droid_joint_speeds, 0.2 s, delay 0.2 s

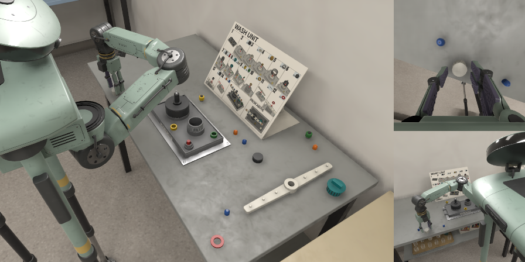R joints -12 105 -87 104 -75 89 95, 428 445 40, 0 0 -100, 37 -93 0, 50. Torso joints 616. Base. Camera 189 -690 824, 36 63 -69, 87 -50 0

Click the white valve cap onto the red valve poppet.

[0.00, -0.02, -0.03, 0.01, -0.02, -0.02, 0.00, 0.59, 0.000, 0.000, 0.000, 0.00]
